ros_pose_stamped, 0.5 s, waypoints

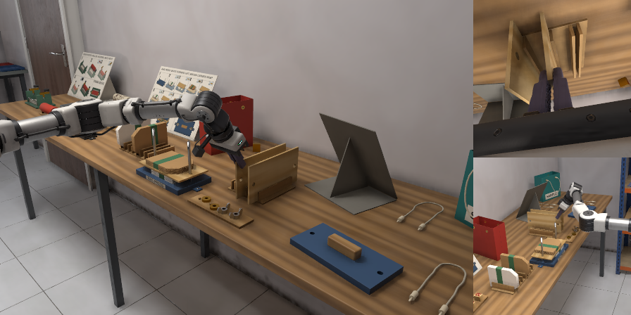R 789 -441 118, 51 -14 -85, 27 96 0, 6. Base. Camera -130 -950 550, 81 46 -37, 49 -87 -1
pose: {position: {x: 0.7895, y: -0.4405, z: 0.1182}, orientation: {x: 0.129, y: 0.953, z: -0.038, w: 0.273}}
gripper: {position: 0.0057}
base: {forward: 0.0000, left: 0.0000, turn_left: 0.000}

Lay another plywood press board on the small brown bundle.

pose: {position: {x: 0.7853, y: -0.4265, z: 0.1791}, orientation: {x: 0.172, y: 0.940, z: -0.039, w: 0.291}}
gripper: {position: 0.0004}
base: {forward: -0.0001, left: 0.0001, turn_left: 0.000}
